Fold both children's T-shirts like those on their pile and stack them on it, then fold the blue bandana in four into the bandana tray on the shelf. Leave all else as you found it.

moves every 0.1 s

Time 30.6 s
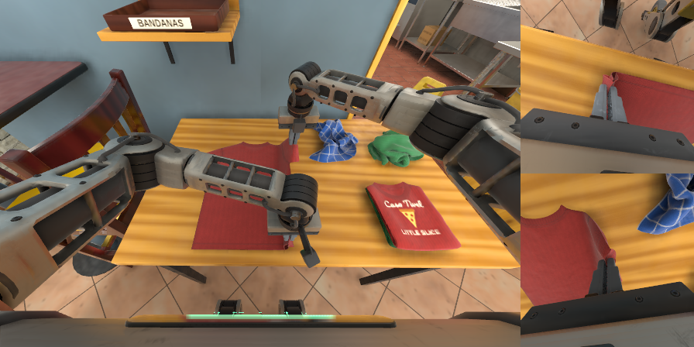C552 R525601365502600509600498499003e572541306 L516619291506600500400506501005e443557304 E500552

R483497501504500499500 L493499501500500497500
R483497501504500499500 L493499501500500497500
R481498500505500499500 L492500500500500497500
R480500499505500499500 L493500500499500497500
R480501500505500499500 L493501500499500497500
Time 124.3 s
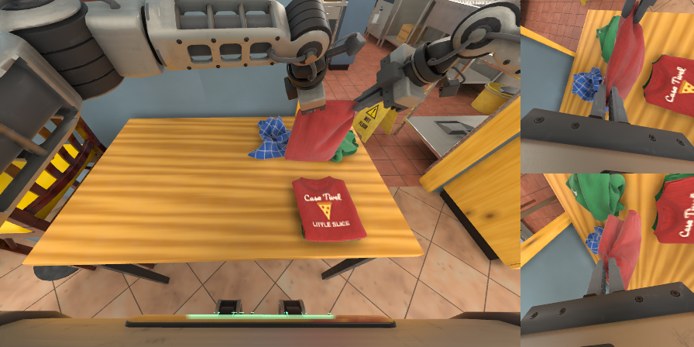C552 R560561356465581547495548412007e618522270 L530562355531581549512548413007e443516310 E500552

L501502502
hold
R501500500
hold
hold
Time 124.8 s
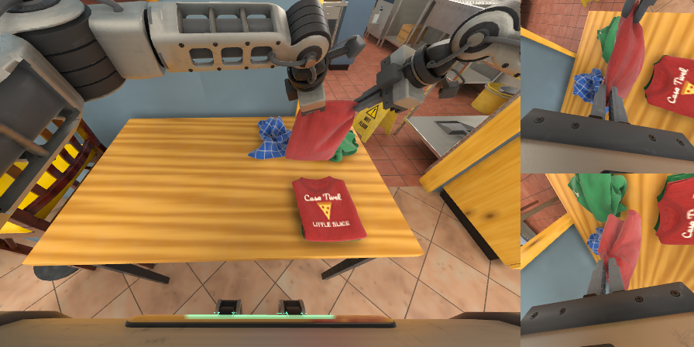C552 R560562356466581548494549413007e619522270 L530562355531581550512549414007e443516310 E500552

hold
hold
hold
hold
hold
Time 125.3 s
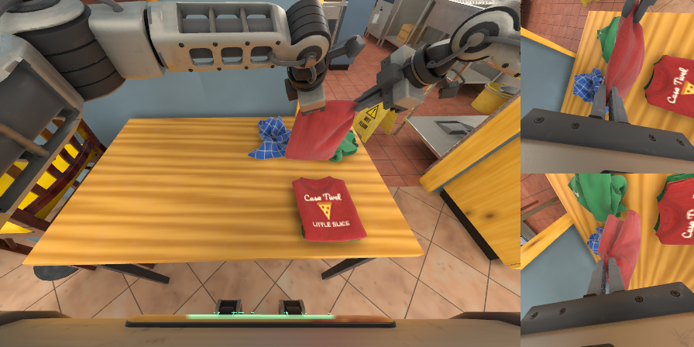C552 R560562356466581548494549413007e619522270 L530562355531581550512549414007e443516310 E500552

R500504497 L500503497
R499508495500500501500 L500507495
R500510493 L500510493
R500510492 L500510492
R500510491 L501510491
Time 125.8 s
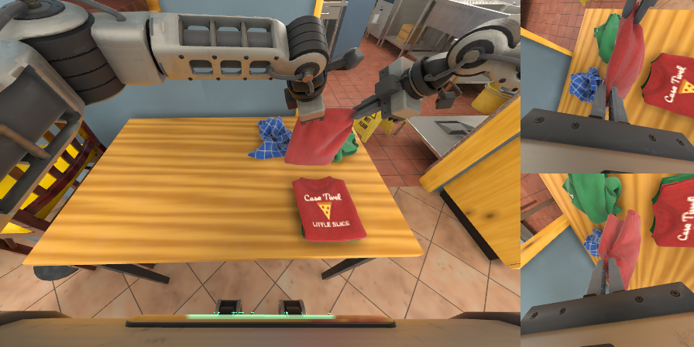C552 R560566353465581548494549413007e620523268 L530566352531581550512549414007e443518310 E500552

R501510489 L501511490
R501511488 L501511488
R501511487e504499490 L500511486
R501509485 L500510484
R501507483500500500500 L501509483
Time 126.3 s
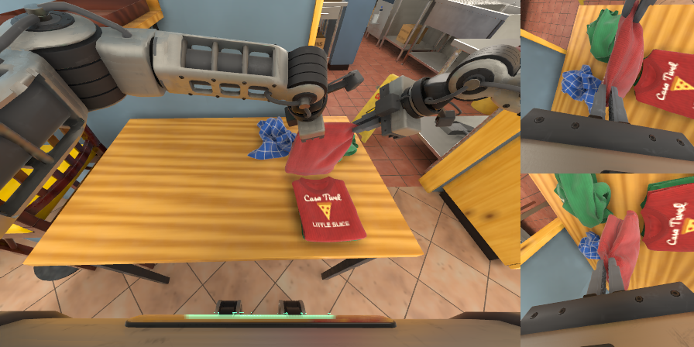C552 R561572346465581548494549413007e622524262 L531572345531581551512549414007e442520310 E500552

R501508480499500500500 L501508480499501500500
R501508479499500500500 L501508478498501500500
R501508477499500500500 L501508477
R501508476498500500500 L501508476499500501500e502500500
R501509475498500500500 L501508476498500501500e502500500
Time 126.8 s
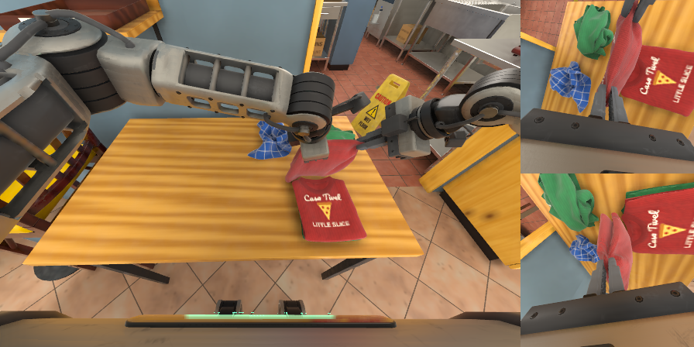C552 R561576334465582546494547412007e625526253 L531577333531582548511547413007e443521310 E500552

R501511476498500500500 L501509477e504501500
R500512477498499500500 L501511478497501500500e504502500
R500513478497499500500 L501513479497501500500e503505500
R500515479496500500500 L500516479496501500500
R500517479495500500500e501500490 L500518478496501500500
